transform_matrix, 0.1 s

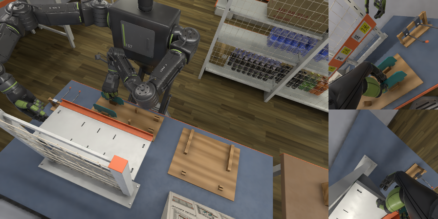R 547 -208 991, 1 92 -39, 4 -39 -92, 30, tips 15 24 124, 23 69 126, 6 69 126, -10 40 66, -22 40 59. L 270 -77 877, -1 11 -99, -100 -1 1, 0, tips 15 -40 124, 23 -53 125, 6 -53 125, -9 -41 57, -21 -40 52. Base. Camera 734 313 1632, -55 -11 -83, -36 93 11
right matrix: 0.999 0.044 0.007 0.547 0.010 -0.386 0.922 -0.208 0.044 -0.921 -0.386 0.991; gripper: 0.030; thumb: 0.015 0.024 0.124; index: 0.023 0.069 0.126; middle: 0.006 0.069 0.126; ring: -0.010 0.040 0.066; little: -0.022 0.040 0.059
left matrix: 0.011 -1.000 -0.006 0.270 -0.994 -0.011 0.108 -0.077 -0.108 0.005 -0.994 0.877; gripper: 0.000; thumb: 0.015 -0.040 0.124; index: 0.023 -0.053 0.125; middle: 0.006 -0.053 0.125; ring: -0.009 -0.041 0.057; little: -0.021 -0.040 0.052
base: 0.000 0.000 0.000

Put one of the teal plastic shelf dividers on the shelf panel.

right matrix: 0.999 0.044 0.007 0.547 0.010 -0.387 0.922 -0.208 0.044 -0.921 -0.387 0.990; middle: 0.006 0.070 0.126; little: -0.021 0.039 0.059
left matrix: 0.011 -1.000 -0.008 0.270 -0.994 -0.011 0.107 -0.077 -0.107 0.007 -0.994 0.890; thumb: 0.017 -0.059 0.117; index: 0.021 -0.043 0.121; middle: 0.006 -0.044 0.120; ring: -0.010 -0.041 0.057
